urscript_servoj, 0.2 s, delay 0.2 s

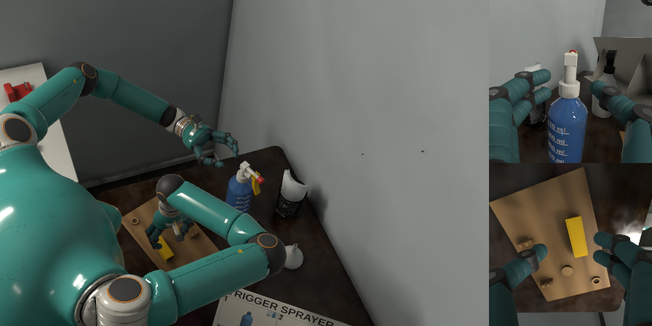R joints 94 33 -88 116 76 -79 -63, 326 -7 789, -2 -3 -100, -97 22 1, 52, tips 0 -35 145, 12 34 147, -12 34 147. L joints 77 50 -95 65 36 62 129, 571 72 877, 19 -98 10, -98 -19 0, 44, tips 0 31 145, 12 -30 147, -12 -30 147. Torso joints 444. Base. Camera -138 -643 2300, 42 39 -82, 78 -62 11
servoj([1.6396, 0.5793, -1.5377, 2.0164, 1.3208, -1.3806, -1.1008]) # right
rq_move(150) # right
set_thumb([0.000, -0.035, 0.145]) # right
set_index([0.012, 0.034, 0.147]) # right
set_middle([-0.012, 0.034, 0.147]) # right
servoj([1.3427, 0.8727, -1.6567, 1.1278, 0.6281, 1.0811, 2.2579]) # left
rq_move(166) # left
set_thumb([0.000, 0.031, 0.145]) # left
set_index([0.012, -0.030, 0.147]) # left
set_middle([-0.012, -0.030, 0.147]) # left
set_torso([0.444])
set_base([0.000, 0.000, 0.0000])

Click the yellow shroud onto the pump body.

servoj([1.6232, 0.5082, -1.5777, 1.9931, 1.2537, -1.3414, -1.2114]) # right
rq_move(148) # right
set_thumb([0.000, -0.036, 0.145]) # right
servoj([1.3417, 0.8717, -1.6569, 1.1253, 0.6281, 1.0828, 2.2583]) # left
rq_move(165) # left
set_base([0.000, 0.000, 0.0003])
